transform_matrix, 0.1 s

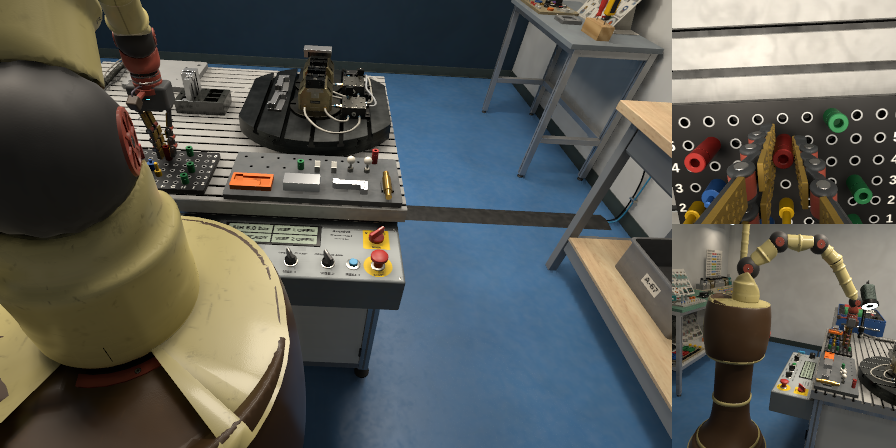R 704 77 945, 0 0 -100, -23 -97 0, 16. Base. Camera -250 -154 1505, 72 -18 -67, -21 -98 4
matrix: 0.973 -0.231 -0.001 0.704 -0.231 -0.973 0.002 0.077 -0.002 -0.002 -1.000 0.945; gripper: 0.016
base: 0.000 0.000 0.000

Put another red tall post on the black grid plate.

matrix: 0.973 -0.231 -0.002 0.703 -0.231 -0.973 0.000 0.076 -0.002 0.000 -1.000 0.945; gripper: 0.028
